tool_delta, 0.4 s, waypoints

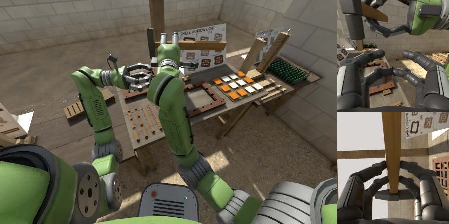R 6 201 459, 4 1 100, 0 100 -1, 19, tips 19 -16 145, 18 19 145, -18 17 146, -18 -14 145. L -68 293 396, 100 0 7, 7 -4 -100, 32, tips 18 25 141, 18 -23 139, -18 -6 130, -18 6 130. Base. Head 6 53. Camera 1411, 0 80 60, 100 0 0

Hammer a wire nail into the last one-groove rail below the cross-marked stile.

R502500500501500501484t500528485i499456470m499458473r499540475 L501501501501500500501t500500500i500500500m500501499r500499499 B498511503
